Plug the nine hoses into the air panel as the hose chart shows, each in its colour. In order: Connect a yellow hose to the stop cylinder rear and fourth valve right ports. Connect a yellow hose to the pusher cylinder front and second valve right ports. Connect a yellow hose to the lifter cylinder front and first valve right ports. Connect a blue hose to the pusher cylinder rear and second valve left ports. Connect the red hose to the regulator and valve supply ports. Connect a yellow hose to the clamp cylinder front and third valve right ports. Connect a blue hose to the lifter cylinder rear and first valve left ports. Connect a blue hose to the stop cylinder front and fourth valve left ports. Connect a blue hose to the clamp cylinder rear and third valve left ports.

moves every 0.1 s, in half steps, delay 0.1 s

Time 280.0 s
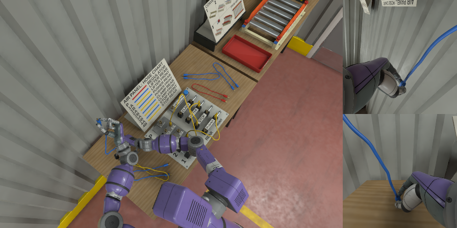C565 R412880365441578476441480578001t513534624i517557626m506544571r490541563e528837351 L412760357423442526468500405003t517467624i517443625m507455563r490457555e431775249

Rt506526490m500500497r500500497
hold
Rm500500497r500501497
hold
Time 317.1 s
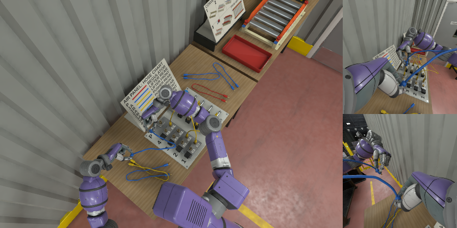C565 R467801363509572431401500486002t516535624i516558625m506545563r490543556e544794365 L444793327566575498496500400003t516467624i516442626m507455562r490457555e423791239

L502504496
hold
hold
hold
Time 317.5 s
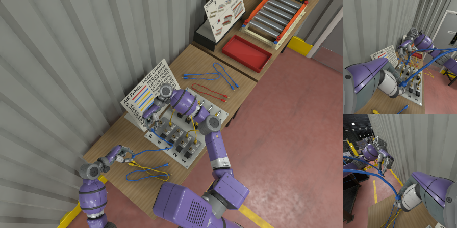C565 R469798363512572431402500483002t516535624i516558625m506545563r490543556e543793365 L445794325572569498497500400003t515467624i517442626m507455562r490457555e422794237

Rt503526489
hold
R504494500498496499500 L504504497499500493500
R509486500498494499500 L505508494499498484500
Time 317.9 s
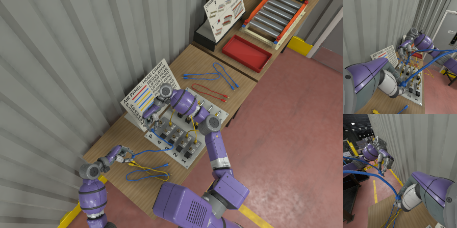C565 R469798363512572431402500483002t516535624i516558625m506545563r490543556e543793365 L445794325572569498497500400003t515467624i517442626m507455562r490457555e422794237

R510484498500494500500 L505510494500498482500
R508488497500494500500e498484499 L504506496500498487500
Re498488499 L504504497499500493500
hold
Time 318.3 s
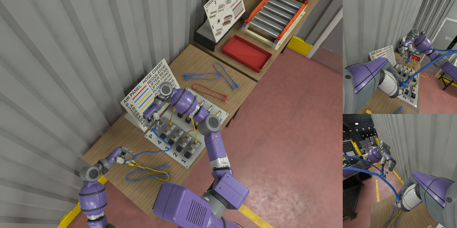C565 R471796362515571432402500478002t516535624i516558625m506545563r490543556e542791364 L446795324579561498498500400003t515467624i517442626m507455562r490457555e421798235

hold
Lt503485495
hold
hold
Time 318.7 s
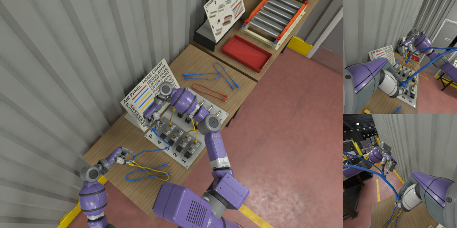C565 R471796362516571432402500478002t516535624i516558625m506545563r490543556e542790364 L446795324580560498498500400003t515467624i517442626m507455562r490457555e421798235

hold
hold
hold
hold
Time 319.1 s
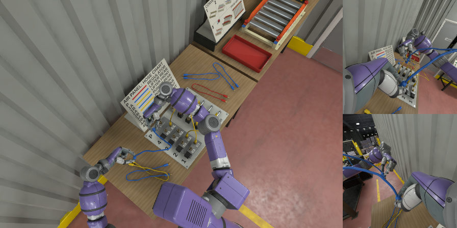C565 R471796362516571432402500478002t516535624i516558625m506545563r490543556e542790364 L446795324580560498498500400003t516467624i517442626m507455562r490457555e421798235

hold
hold
hold
hold
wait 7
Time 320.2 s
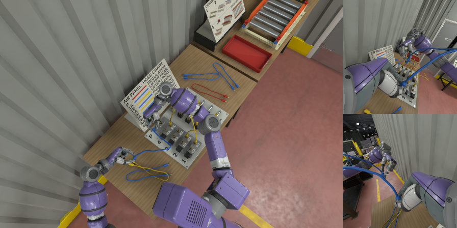C565 R471796362516571432402500478002t516535624i516558625m506545563r490543556e542790364 L446795324580560498498500400003t517467624i517442626m507455562r490457555e421798235

hold
hold
hold
hold
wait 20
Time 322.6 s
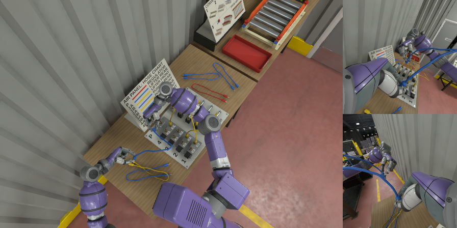C565 R471796362516571432402500478002t516535624i516558625m506545563r490543556e542790364 L446795324580560498498500400003t517467624i517442626m507455562r490457555e421798235

hold
Lt500486495
hold
hold
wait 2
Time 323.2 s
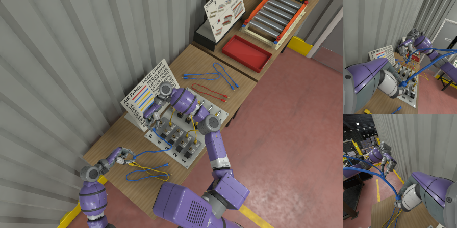C565 R471796362516571432402500478002t516535624i516558625m506545563r490543556e542790364 L446795324580560498498500400003t516467624i517442626m507455562r490457555e421798235

hold
hold
hold
hold
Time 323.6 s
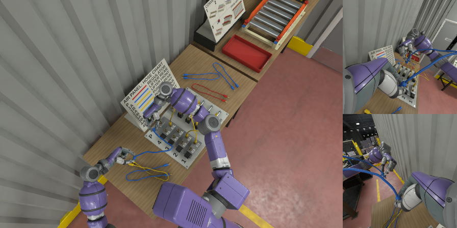C565 R471796362516571432402500478002t516535624i516558625m506545563r490543556e542790364 L446795324580560498498500400003t515467624i517442626m507455562r490457555e421798235

hold
hold
Lt503486496
hold
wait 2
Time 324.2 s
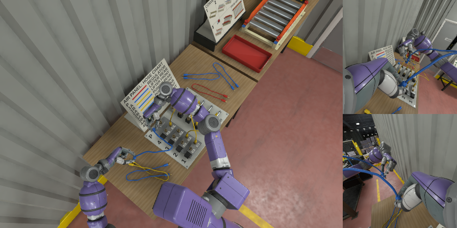C565 R471796362516571432402500478002t516535624i516558625m506545563r490543556e542790364 L446795324580560498498500400003t516467624i517442626m507455562r490457555e421798235

hold
hold
hold
hold
hold
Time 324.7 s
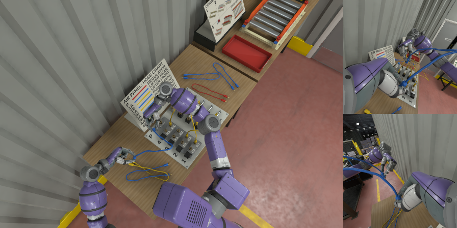C565 R471796362516571432402500478002t516535624i516558625m506545563r490543556e542790364 L446795324580560498498500400003t517467624i517443625m507455562r490457555e421798235

Lt500485495
hold
hold
hold
hold
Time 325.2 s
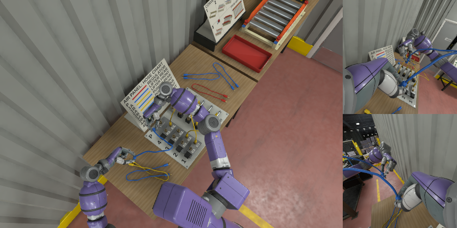C565 R471796362516571432402500478002t516535624i516558625m506545563r490543556e542790364 L446795324580560498498500400003t516467624i517442625m507455562r490457555e421798235

hold
hold
B500500499
B500498491
B501495477
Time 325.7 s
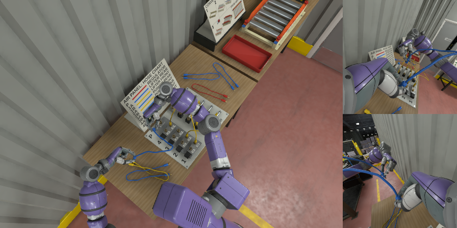C565 R471796362515571432402500478002t516535624i516558625m506545563r490543556e542790364 L447795324580560498497500400003t516467624i517442625m507455562r490457555e421798235

B502492461
B503490448
B503487437
B503486430
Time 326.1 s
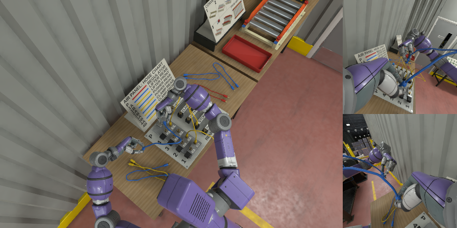C565 R488796373507571430400500490002t516535624i516558625m506545563r490543556e556790366 L459795339579560488485500401003t516467624i517442625m507455562r490457555e422798250

B503485427
Rt502526489 B503485426
B503486430
B503487437
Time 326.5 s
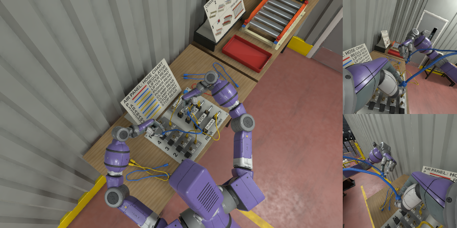C565 R521796387492571430401500512002t515535624i516558625m506545563r490543556e585790365 L485795359574560471464500407003t516467624i517442625m507455562r490457555e430798280

B502490448
B502493462
B501495476
hold
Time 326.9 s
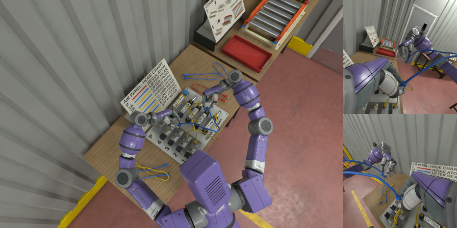C565 R544796392482571432403500526001t514535624i516558625m506545563r490543556e607790361 L505795369570560461452500413003t516467624i517442625m507455562r490457555e440798301

hold
Rt506526489
hold
hold
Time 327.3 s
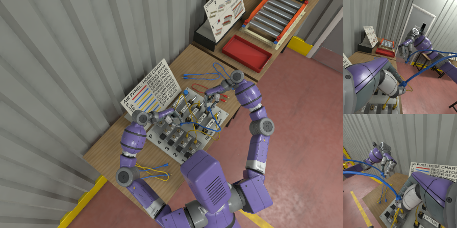C565 R545796392482571432403500526001t514535624i516558625m506545563r490543556e609790360 L505795369570560461451500413003t516467624i517442625m507455562r490457555e441798302

hold
hold
hold
hold
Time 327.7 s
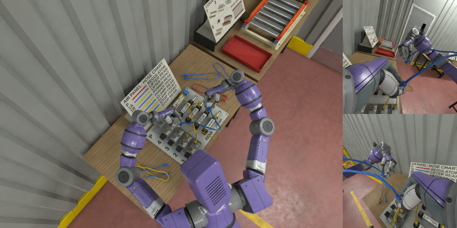C565 R545796392482571432403500526001t514535624i516558625m506545563r490543556e609790360 L505795369570560461451500413003t516467624i517442625m507455562r490457555e441798302

hold
hold
hold
Lt503485496
hold
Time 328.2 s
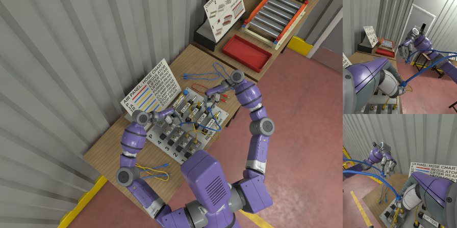C565 R545796392482571432403500526001t514535624i516558625m506545563r490543556e609790360 L506795369570560461451500413003t516467624i517442625m507455562r490457555e441798302

hold
hold
hold
hold
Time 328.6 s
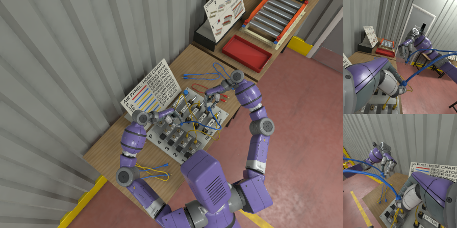C565 R545796392482571432403500526001t514535624i516558625m506545563r490543556e609790360 L506795369570560461451500413003t518467625i517442625m507455562r490457555e441798302

Lt500485495
hold
hold
hold
hold
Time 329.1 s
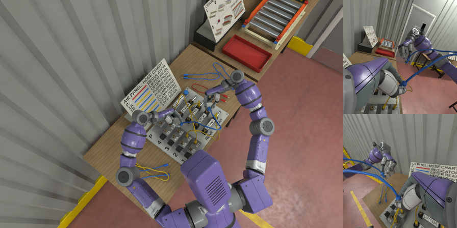C565 R545796392482571432403500526001t514535624i516558625m506545563r490543556e609790360 L506795369570560461451500413003t517467624i517442625m507455562r490457555e441798302

hold
hold
hold
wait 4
Rt506526489
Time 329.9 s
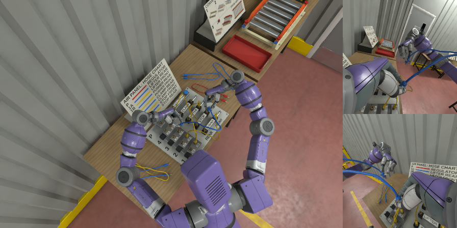C565 R545796392482571432403500526001t514535624i516558625m506545563r490543556e609790360 L506795369570560461451500413003t517467624i517442625m507455562r490457555e441798302

hold
hold
hold
hold
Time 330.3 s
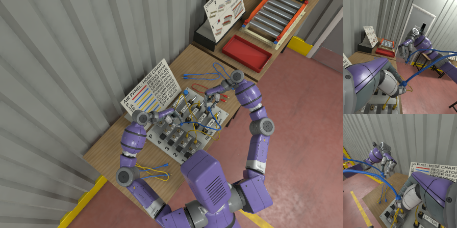C565 R545796392482571432403500526002t515535624i516558625m506545563r490543556e609790360 L506795369570560461451500413003t517467624i517442625m507455562r490457555e441798302

hold
hold
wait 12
Lt500485495
hold
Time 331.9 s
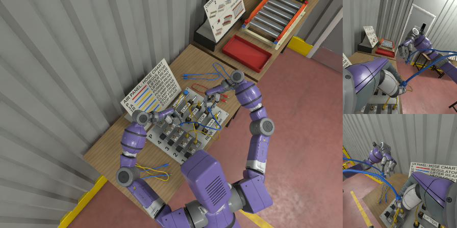C565 R545796392482571432403500526002t516535624i516558625m506545563r490543556e609790360 L506795369570560461451500413003t517467624i517442625m507455562r490457555e441798302

hold
hold
hold
hold
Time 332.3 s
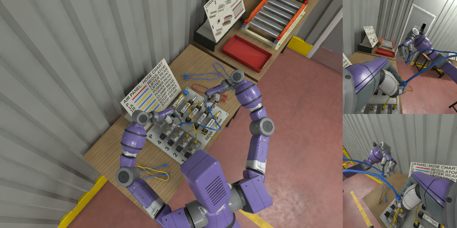C565 R545796392482571432403500526002t516535624i516558625m506545563r490543556e609790360 L506795369570560461451500413003t516467624i517442626m507455562r490457555e441798302

R500508500500504500500 L500510500500496500500
R503520499499510502500 L501520498499490497500
R504538500499516502500 L499538497498482495500
R507550499499522502500 L501552498496474494500
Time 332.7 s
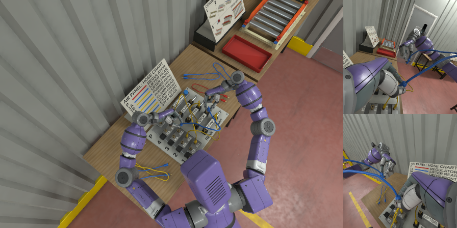C565 R545798392479571433404500529002t516535624i516558625m506545563r490543556e612792360 L506798369571560463454500411003t516467624i517442626m507455562r490457555e440800301

R509560500499528502500 L501566498495468491500
R510568498498530504500 L501572498495466491500
R510570498498532504500 L500572496497466492500e468530446
R510570498498532504500 L502574496497464492500e472522448
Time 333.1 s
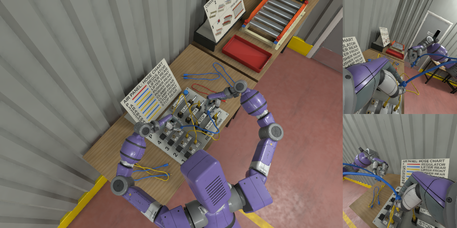C565 R546810392466570437411499546002t516535624i516558625m506545563r490543556e624800355 L506810370581555478474499403003t515467624i517442626m507455562r490457555e433809292

R508568497498532504500 L502572496495464491500e477518453
R508572497498532504500 L502576496495464491500e481516457
R508572497498532504500 L502574496497464492500e485510463
R508570497499532502500 L503574495497464492500t503483494i502517493e489506472
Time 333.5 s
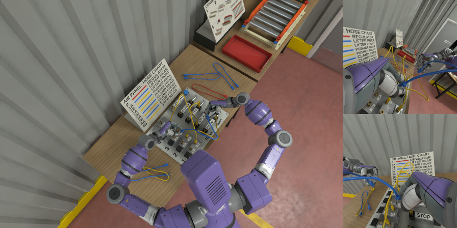C565 R547824392451568446424498565002t516535624i516558625m506545563r490543556e636805346 L507825370587550498499497400003t515467624i517442626m507455562r490457555e428813282

R508568497499530502500 L505572494496468489500e495524478
R508566497498530504500 L505568494496468489500t503485495i502515494e506564479
R505566498498526504500 L504568497497470492500e515588478
R505566498499522502500 L500566500498474495500t502482493i503519492m500500501
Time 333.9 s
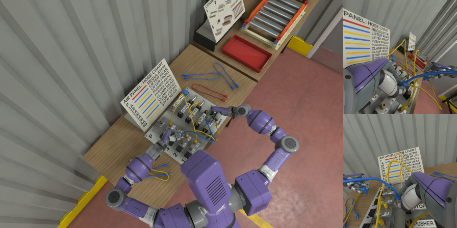C565 R548839392439567458441497581002t516535624i516558625m506545563r490543556e644807339 L508840369588544518523494403003t516467624i516442625m507455562r490457555e427819276

R503564499500516500500 L500564500497482496500t502478491i503522490
R503560499498510499500 L500562500499488497500t502479492
R500554500t502526489i505474488 L499554502t502484494i503518492m500499500
R500548500e492508507 L499548502t502488496i497516493
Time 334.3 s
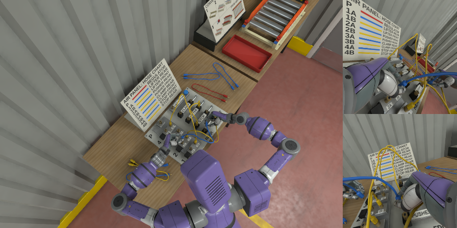C565 R549852392434566465451498587002t516535624i516558625m506545563r490543556e645810337 L508854369586541530536492407001t515465623i521443626m507455563r490457555e431834272

R500536500 L500536500t505488496i497516493
R500522500 L500524500t506486496i500516494
R502514501 L500512500i502515494
hold
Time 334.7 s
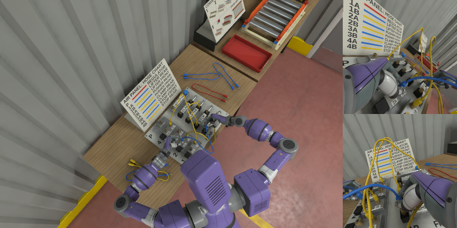C565 R549860391434566465452498587001t513535624i516558625m506545563r490543556e644811337 L508862369586541530537492407003t515467624i516443625m507454563r490457555e433839271

hold
Lt502485495
hold
hold
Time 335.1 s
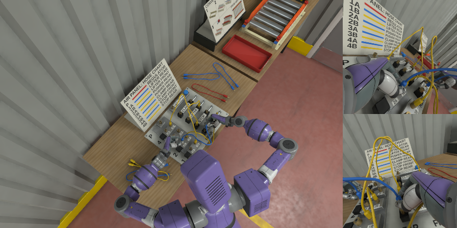C565 R549861392434567465452498587001t513535624i516558625m506545563r490543556e644812337 L508862370586541530537492407003t517467624i516443625m507454563r490457555e433839271

hold
hold
hold
hold
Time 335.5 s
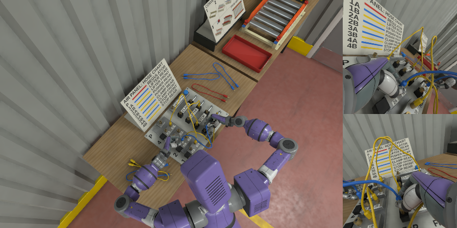C565 R549861392434567465452498587001t513535624i516558625m506545563r490543556e644812337 L508862370586541530537492407003t517467624i516443625m507454563r490457555e433839271

Lt500485495
hold
hold
hold
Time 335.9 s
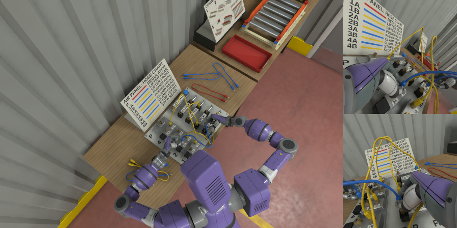C565 R549861392434566465452498587001t513535624i516558625m506545563r490543556e644812338 L508862370586541530537492407003t516467624i516442625m507454563r490457555e433839271

hold
hold
hold
hold
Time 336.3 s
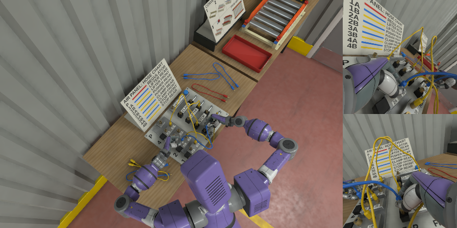C565 R549861392434566465452498587001t513535624i516558625m506545563r490543556e644812338 L508862370586541530537492407003t516467624i516442625m507454563r490457555e433839271

hold
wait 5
R498502499497500501500
R498502499494500499500
R499504502488500496500
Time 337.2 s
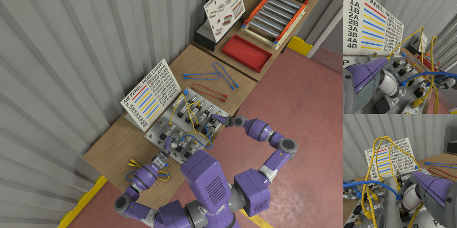C565 R549861391434566464452499587001t513535624i516558625m506545563r490543556e644812338 L508862370586541530537492407003t516467624i516442625m507454563r490457555e433839271

R499504502487500494500
R497506501489500495500
R497504501491500496500
R500502500
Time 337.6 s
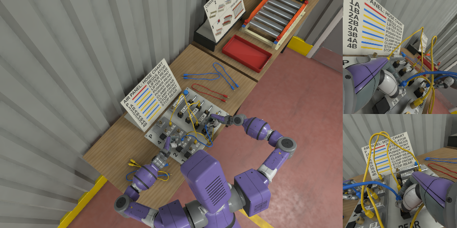C565 R548862391436566459452507587001t513535624i516558625m506545563r490543556e643812339 L508862370586541530537492407003t516467624i516442625m507454563r490457555e433839271

hold
hold
hold
hold
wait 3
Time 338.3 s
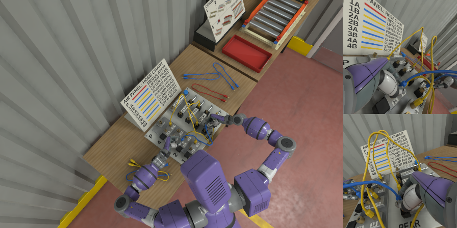C565 R548862391437565459452509587001t513535624i516558625m506545563r490543556e642811340 L508862370586541530537492407003t516467624i516442625m507454563r490457555e433839271

R500502500499498502500 L500504500502500501500
R499504502498498504500 L500508500504500500500
R499508502498500504500 L499512502506500501500
R502510501498500504500 L499514502508500502500
R502510501 L500514500508500502500
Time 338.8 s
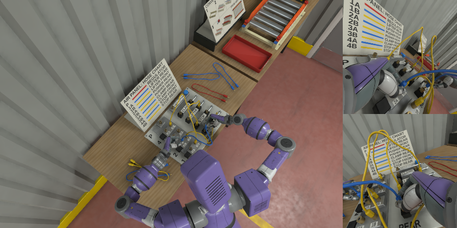C565 R548862391436564458451509587001t513535624i516558625m506545563r490543556e642812340 L508863370586541532537495407003t516467624i516442625m507454563r490457555e433841270

R500510500 L501514498
R499510502 L500510500
R499508502 L500508500t500485495i503515494
R499506502 L499506502
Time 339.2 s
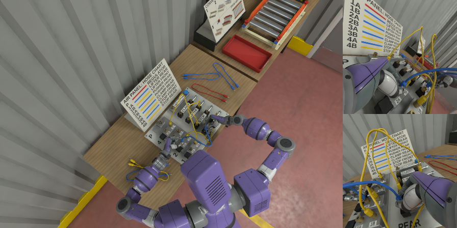C565 R548864391436564458451508587001t513535624i516558625m506545563r490543556e642813340 L508866370585540533537498407003t516467624i516442625m507454563r490457555e435843268

R500506500 L499506502
hold
Lt500482493i503519492
Lt500478492i503522491
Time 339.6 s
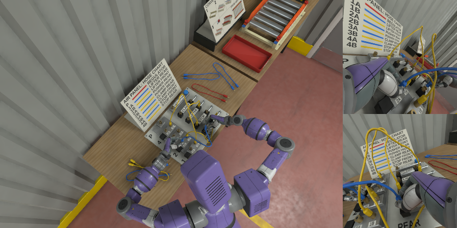C565 R548865392436564458451508587001t513535624i516558625m506545563r490543556e642813340 L508867369586540533536498407003t516467624i517442625m507454563r490457555e435844268

Lt501475490i504525489
Lt501472488i503528486
Lt502469485i504530483
Lt503467484i507532482
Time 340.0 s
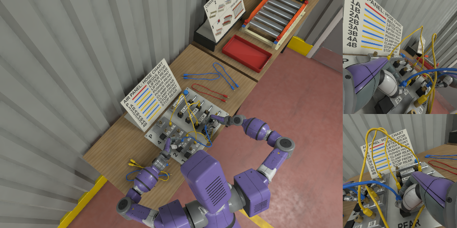C565 R548865392436564458451508587001t513535624i516558625m506545563r490543556e642814340 L508867370586540533537498407003t516466624i516443625m507454563r490457555e435844268

Lt503468485
hold
hold
hold
